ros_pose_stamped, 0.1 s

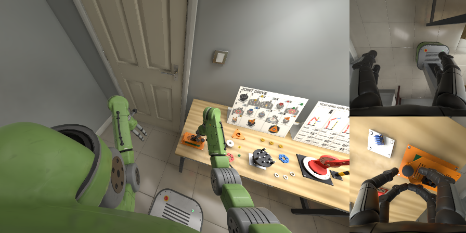R 537 -18 61, 0 0 -100, -43 90 0, 41, tips 19 -27 146, 18 31 147, -18 5 139, -18 -6 140. L 355 394 165, 0 0 -100, 0 -100 0, 126, tips 18 74 147, 18 -74 147, -18 -74 147, -18 74 147. Base. Camera 104 28 792, 58 22 -79, 35 -94 0
right_pose: {position: {x: 0.5367, y: -0.0179, z: 0.0615}, orientation: {x: -0.219, y: 0.976, z: 0.001, w: 0.000}}
right_gripper: {position: 0.0414}
right_thumb: {thumb_x: 0.0188, thumb_y: -0.0266, thumb_z: 0.1464}
right_index: {index_x: 0.0184, index_y: 0.0308, index_z: 0.1467}
right_middle: {middle_x: -0.0184, middle_y: 0.0049, middle_z: 0.1394}
right_ring: {ring_x: -0.0184, ring_y: -0.0056, ring_z: 0.1400}
left_pose: {position: {x: 0.3548, y: 0.3939, z: 0.1654}, orientation: {x: 1.000, y: 0.000, z: -0.001, w: 0.000}}
left_gripper: {position: 0.1261}
left_thumb: {thumb_x: 0.0184, thumb_y: 0.0740, thumb_z: 0.1466}
left_index: {index_x: 0.0184, index_y: -0.0741, index_z: 0.1465}
left_middle: {middle_x: -0.0184, middle_y: -0.0741, middle_z: 0.1465}
left_ring: {ring_x: -0.0184, ring_y: 0.0741, ring_z: 0.1465}
base: {forward: 0.0000, left: 0.0000, turn_left: 0.000}

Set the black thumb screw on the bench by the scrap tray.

right_pose: {position: {x: 0.5370, y: -0.0225, z: 0.0614}, orientation: {x: -0.050, y: 0.999, z: 0.001, w: -0.001}}
right_gripper: {position: 0.0416}
right_index: {index_x: 0.0184, index_y: 0.0309, index_z: 0.1467}
right_middle: {middle_x: -0.0184, middle_y: -0.0098, middle_z: 0.1307}
right_ring: {ring_x: -0.0184, ring_y: 0.0092, ring_z: 0.1313}
left_pose: {position: {x: 0.3547, y: 0.3939, z: 0.1654}, orientation: {x: 1.000, y: 0.000, z: -0.001, w: 0.000}}
base: {forward: -0.0001, left: 0.0000, turn_left: 0.000}
